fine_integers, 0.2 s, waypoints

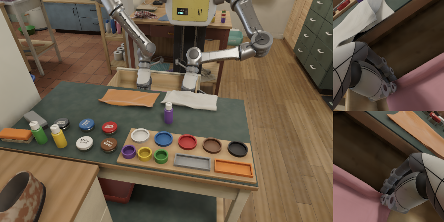R 588 -174 714, 0 7 -100, 100 -2 0, 0, tips 17 43 133, 24 59 135, 6 60 135, -11 58 131. L 592 20 713, 0 -7 -100, -100 2 0, 0, tips 18 -45 134, 25 -61 135, 7 -60 135, -11 -58 131. Base. Camera 1506 62 1376, -77 -11 -63, -15 99 0
58839,-17397,71411,-22152,-21607,-717,37,1734,4285,13338,2444,5909,13486,620,5975,13474,-1109,5772,13144,59214,2047,71300,21633,-22095,801,0,1760,-4452,13350,2487,-6050,13537,685,-5970,13495,-1092,-5786,13122,0,0,0

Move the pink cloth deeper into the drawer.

58735,-17444,71620,-22155,-21608,-720,1270,1634,3685,13438,2444,6409,13586,620,6375,13574,-1109,6472,13144,59100,1996,71509,21629,-22097,803,1031,1660,-3752,13450,2487,-6250,13537,685,-6270,13495,-1092,-6286,13123,4,12,0
